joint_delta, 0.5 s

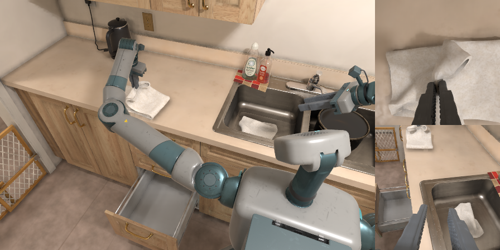R joints 132 43 -92 128 -67 44 22, 445 16 1207, 26 72 -64, 94 -34 0, 36. L joints 121 79 -103 67 82 -95 -14, 529 803 1025, 20 16 -97, 2 -99 -16, 7. Torso joints 605. Camera -374 130 1834, 65 28 -71, 38 -93 -2

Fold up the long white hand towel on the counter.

R500501500500500500499500 L411495481363524656383499
